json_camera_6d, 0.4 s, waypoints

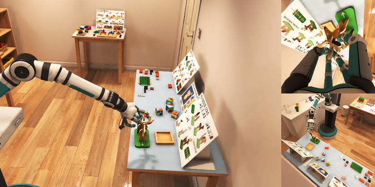R -5 143 1328, 58 46 68, -24 -70 68, 7, tips 0 -6 146, 48 -16 147, 7 13 151, -7 12 151, -48 -16 147. Base. Camera 1048, 5 -85 -52
{"arm": {"position": [-0.005, 0.143, 1.328], "rotation": [-0.783, 0.549, 0.293, -0.236, -0.698, 0.676], "gripper": 0.007, "thumb": [0.000, -0.006, 0.146], "index": [0.048, -0.016, 0.147], "middle": [0.007, 0.013, 0.151], "ring": [-0.007, 0.012, 0.151], "little": [-0.048, -0.016, 0.147]}, "base": [0.000, 0.000, 0.000]}

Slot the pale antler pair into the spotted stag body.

{"arm": {"position": [-0.005, 0.143, 1.329], "rotation": [-0.784, 0.548, 0.292, -0.236, -0.698, 0.676], "gripper": 0.025, "thumb": [0.000, -0.018, 0.148], "index": [0.048, -0.016, 0.147], "middle": [0.012, 0.018, 0.152], "ring": [-0.012, 0.018, 0.152], "little": [-0.048, -0.016, 0.147]}, "base": [0.000, 0.000, 0.000]}
